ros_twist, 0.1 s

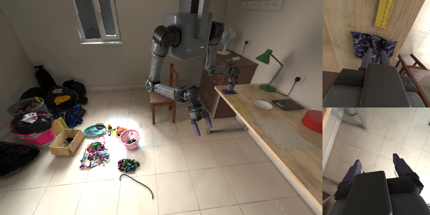R 445 -250 1013, 57 0 -82, 0 -100 0, 94. L 124 622 852, 0 0 -100, -50 -87 0, 27. Base. Camera 762 -790 1607, -65 47 -60, 59 81 0

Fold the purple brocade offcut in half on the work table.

right_twist: {linear: {x: 0.000, y: 0.000, z: 0.000}, angular: {x: 0.00, y: 0.00, z: 0.00}}
right_gripper: {position: 0.094}
left_twist: {linear: {x: -0.012, y: -0.005, z: -0.074}, angular: {x: 0.00, y: 0.00, z: 0.00}}
left_gripper: {position: 0.027}
cmd_vel: {linear: {x: 0.000, y: 0.000}, angular: {z: 0.00}}
